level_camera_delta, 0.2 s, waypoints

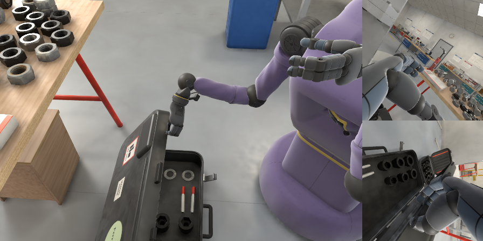R -46 835 721, -52 85 3, 10 10 -99, 28, tips 17 16 106, 26 60 107, 7 60 107. L 214 275 413, -88 15 45, 47 10 88, 83, tips 17 11 104, 26 -92 107, 7 -92 107. Camera 1296, 0 74 68, 100 0 0

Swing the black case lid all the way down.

R543538498500500492485t501527492i500481492m500488496 L500500500500500500500i500500500m500500500
